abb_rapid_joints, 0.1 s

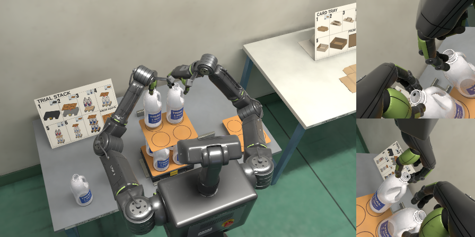R joints 77 28 -37 96 65 -99 15, 535 -118 582, 4 2 -100, 82 58 5, 53, tips 15 13 124, 24 80 126, 6 80 125, -10 40 66, -21 39 59. L joints 82 6 -47 76 49 -94 24, 587 -16 558, 2 0 -100, -89 46 -2, 20, tips 15 -30 124, 23 -65 125, 6 -65 125, -10 -43 56, -22 -41 51. Torso joints 472. Base. Camera -391 310 1684, 56 -26 -79, -38 -92 4
T_ROB_R: MoveAbsJ [77.3,27.7,-37.4,96.1,64.7,-99.1,15.4], vmax, fine, tool0;
T_ROB_R: g_MoveTo 52.5;
T_ROB_R: Set_thumb [15.2,12.8,124.0];
T_ROB_R: Set_index [23.9,80.2,125.5];
T_ROB_R: Set_middle [5.9,80.4,124.9];
T_ROB_R: Set_ring [-9.8,40.4,66.0];
T_ROB_R: Set_little [-20.9,39.5,59.1];
T_ROB_L: MoveAbsJ [82.0,6.3,-47.0,76.4,48.6,-93.9,24.3], vmax, fine, tool0;
T_ROB_L: g_MoveTo 19.8;
T_ROB_L: Set_thumb [14.7,-30.1,123.7];
T_ROB_L: Set_index [23.5,-64.9,125.1];
T_ROB_L: Set_middle [6.1,-65.0,125.2];
T_ROB_L: Set_ring [-10.1,-43.2,55.8];
T_ROB_L: Set_little [-21.8,-41.5,50.7];
Set_torso [472.5];
Set_base [0.0,0.0,0.0];

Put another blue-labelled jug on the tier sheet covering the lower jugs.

T_ROB_R: g_MoveTo 52.9;
T_ROB_R: Set_thumb [15.3,12.9,124.0];
T_ROB_R: Set_index [23.9,80.2,125.6];
T_ROB_R: Set_middle [5.9,80.8,124.7];
T_ROB_R: Set_ring [-9.8,40.4,65.5];
T_ROB_R: Set_little [-20.7,39.5,59.2];
T_ROB_L: MoveAbsJ [80.8,6.7,-47.4,77.9,48.1,-93.8,25.1], vmax, fine, tool0;
T_ROB_L: g_MoveTo 5.1;
T_ROB_L: Set_thumb [16.8,-46.3,118.6];
T_ROB_L: Set_index [22.1,-56.1,122.1];
T_ROB_L: Set_middle [6.0,-57.8,122.8];
T_ROB_L: Set_ring [-10.2,-43.5,55.6];
T_ROB_L: Set_little [-21.4,-41.5,50.7];
Set_base [-0.1,0.1,0.0];
